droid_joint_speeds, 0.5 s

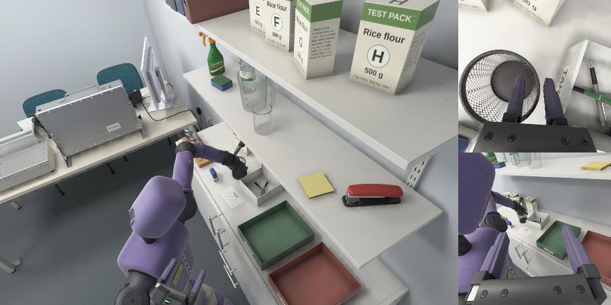R joints 70 52 0 127 -50 66 6, 215 -85 472, 8 99 -7, 100 -9 -4, 68. L joints 49 117 -98 88 -107 15 62, 129 609 84, 28 52 -81, 89 -46 1, 23. Torso joints 387. Camera 471 -294 1105, -30 66 -69, 95 30 -13

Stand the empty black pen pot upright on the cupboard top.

[-0.01, 0.00, 0.01, 0.00, 0.01, 0.00, 0.00, 0.00, 0.00, 0.18, 0.08, 0.22, -0.05, 0.09, 0.03, 0.35, 0.000]
